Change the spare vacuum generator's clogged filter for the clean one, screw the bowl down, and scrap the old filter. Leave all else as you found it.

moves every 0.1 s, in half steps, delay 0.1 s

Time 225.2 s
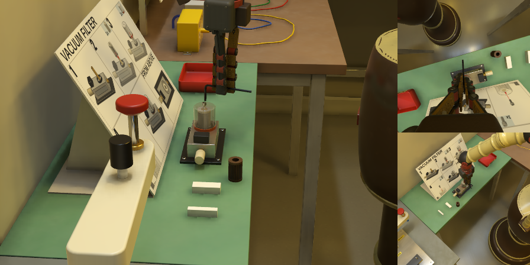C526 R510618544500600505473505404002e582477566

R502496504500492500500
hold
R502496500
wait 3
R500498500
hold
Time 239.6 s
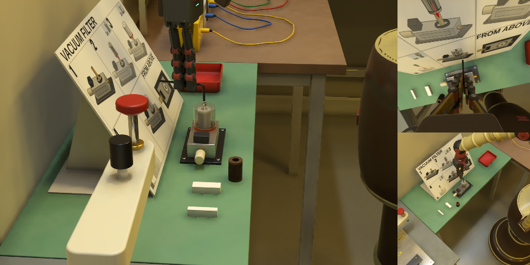C526 R492618546501600495516505599002e571483570

R505494476500414500500
R509496474500414500500
R511496476500414502500
R515496479500414500500
R519496479500414500500
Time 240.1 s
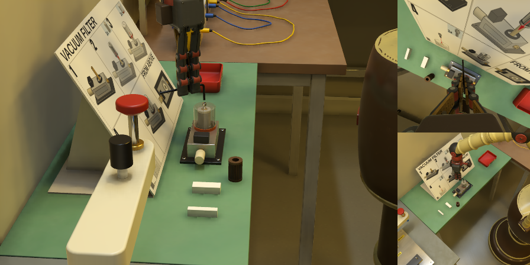C526 R494617541504600498445504583002e570484566

R521496481498414500500
R523496485498414500500
R527496489500416500500
R528496493500416500500
R528496497500414500500
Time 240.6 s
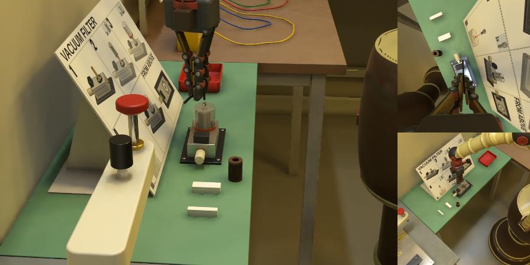C526 R499617537505600501403505524002e573483564

R528496499500414500500
R528496503500414500500
R528498505500414500500
R526498511500414500500
R523496515500414500500
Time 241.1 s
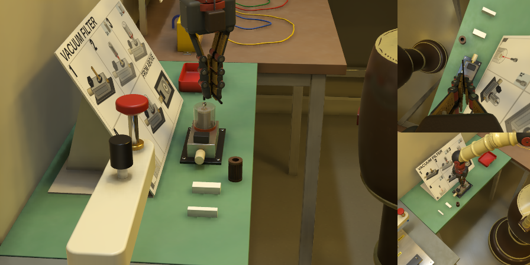C526 R505618538503600504412505452002e578480564

R523496519500414500500
R521496521500416500500
R517500521500426500500
R511500519500438500500
R509502514500454500500
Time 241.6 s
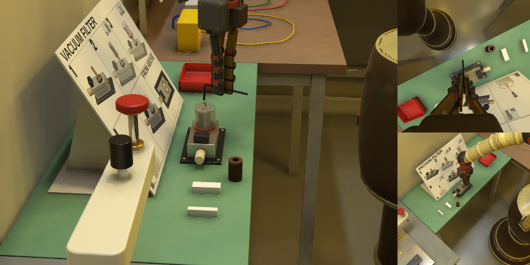C526 R509618542500600505461504408002e582478566

R508500510500466500500
R506498506500482500500
hold
hold
R502496502500500500500
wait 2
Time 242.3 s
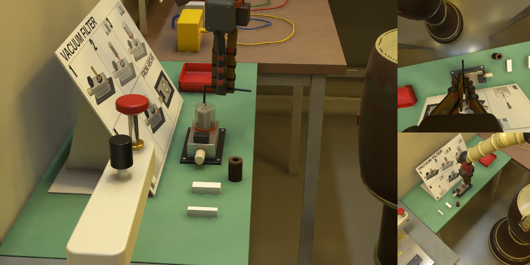C526 R509618544500600505476505403002e582477567

hold
R504498502
R504500502
R504502502
hold
R502498500
hold
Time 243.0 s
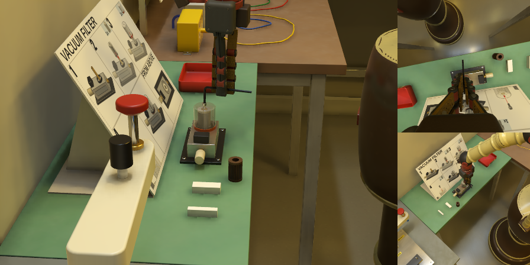C526 R509619544500600505476505403002e582478567

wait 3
R502498502
R502500502
hold
R502500500
hold
hold
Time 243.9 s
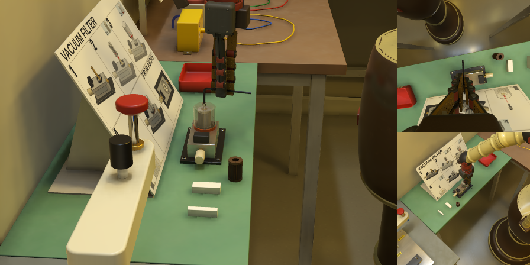C526 R509620544500600505476505403002e581478566

hold
R502496500500504502500
R502496498500510502500
R500496496500518500500
R500496496500524500500
R498496494500532500500
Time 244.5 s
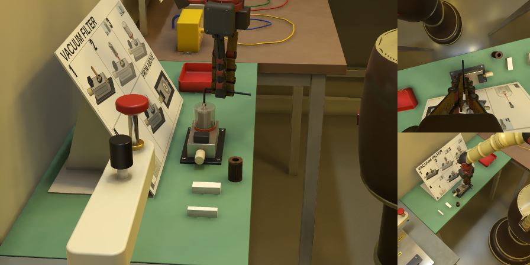C526 R509620543500600505468505405002e581478566

R498498492500538500500
R496496492500540500500
R496496492500542500500
R496496492500542502500
R494498492500542502500
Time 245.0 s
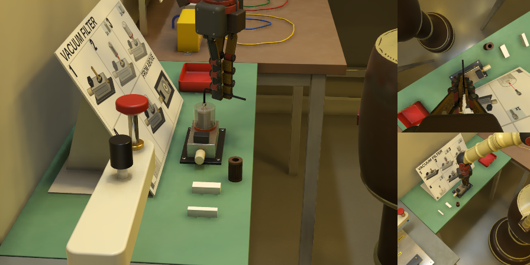C526 R508620541502600505439505421002e579479565

R494498494500540500500
R492496494500540500500
R492496494500540500500
R492498494500542502500
R492496496500542500500
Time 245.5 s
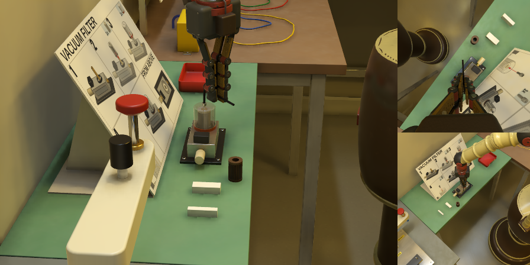C526 R505620539503600504415505447002e577481563

R490496498500540500500
R490498498500540500500
R490498498500540502500
R490498500500540502500
R490496500498540500500
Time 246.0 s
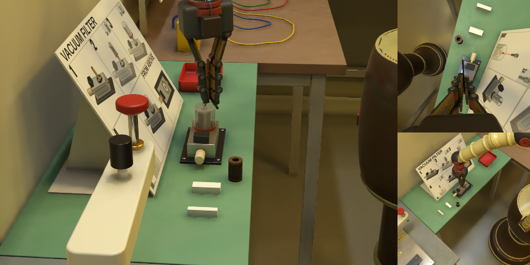C526 R503620537504600503402505480002e574482563

R490496502500542500500
R490496502500542500500
R490498502500540502500
R492496504500540502500
R492496504500540500500
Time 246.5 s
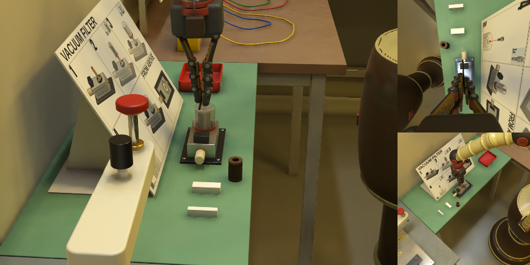C526 R499620537505600501401505516002e572484563

R492496506500540500500
R490496506500540500500
R490496506500542500500
R492496508500542500500
R492496508500540502500
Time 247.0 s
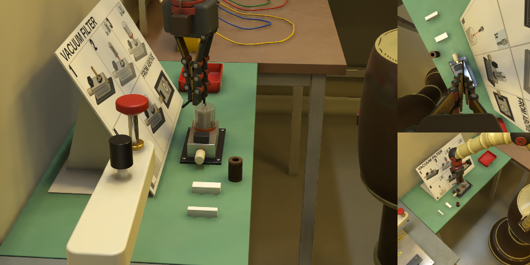C526 R497620538506600499413505549002e570485564

R494494508500540502500
R494496506500540502500
R494496508500540500500
R494496508500540500500
R494494510500542500500
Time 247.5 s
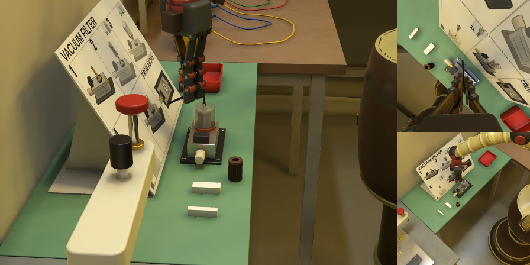C526 R495620540505600498435504576002e569485565

R496494510500542502500
R496494510498542502500
R497494512498540500500
R497496512498540500500
R497496514500542500500
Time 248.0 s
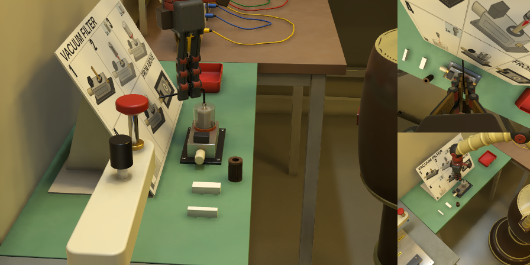C526 R493620543503600496466505594002e569485567

R499496514500542500500
R499496514500542500500
R501496514500540502500
R501496512500538502500
R502496508500524502500
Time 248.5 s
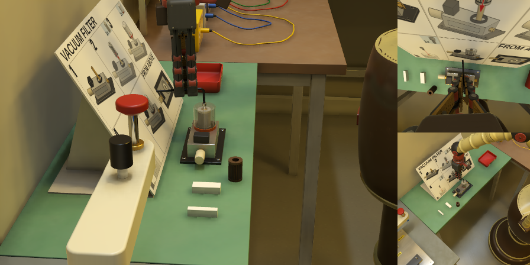C526 R492620546502600495501505600002e569484569

R502496504500510500500
Re484502495
hold
hold
hold
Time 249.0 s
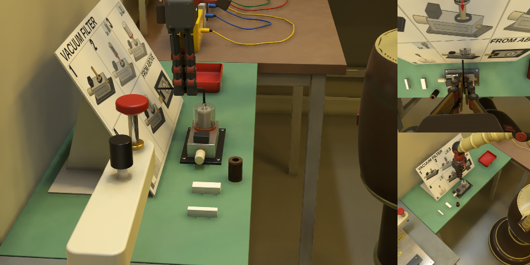C526 R492620546502600495508504600002e569484569

R504496506500516502500
R504496510500532500500
R505498514500542500500
R507498514500542500500
R507496512500540502500
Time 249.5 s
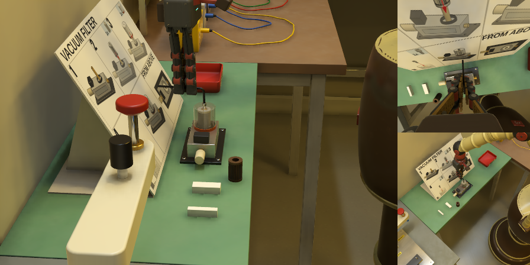C526 R493620548501600495529504596002e570483570

R509496512500540500500
R509496512500540500500
R509498512500542500500
R512496511500542500500
R512496511500540500500
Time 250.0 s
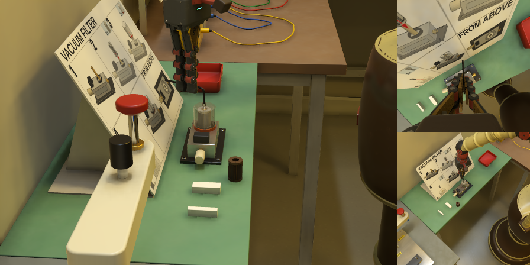C526 R494620551498600496561504579002e572482572

R512496511500540500500
R514496511498540500500
R514496511498542500500
R514496509500540500500
R514494507500540500500
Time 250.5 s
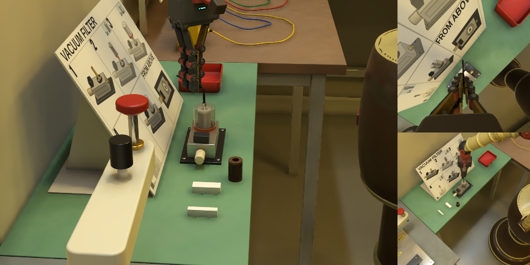C526 R496620553497600496585505553002e575480573

R514494505500540498500
R514496505500542498500
R514496503500540500500
R516496503498540500500
R516496503498540500500
